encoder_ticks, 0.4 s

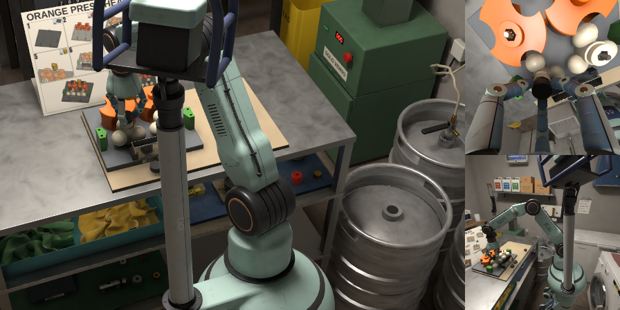R joints -18 25 92 -3 57 167, 491 155 122, 0 0 -100, -85 -52 0, 30, tips 0 -24 147, 20 11 147, -19 11 146. Torso joints 279. Base. Camera -1016 544 1444, 66 -31 -69, -39 -92 4
1849,2327,3091,2017,2692,3954,30,0,-24,147,20,11,147,-19,11,146,279,0,0,2048

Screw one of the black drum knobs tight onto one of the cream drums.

1848,2327,3090,2017,2693,3864,42,0,-31,147,26,15,147,-25,14,147,279,0,0,2048
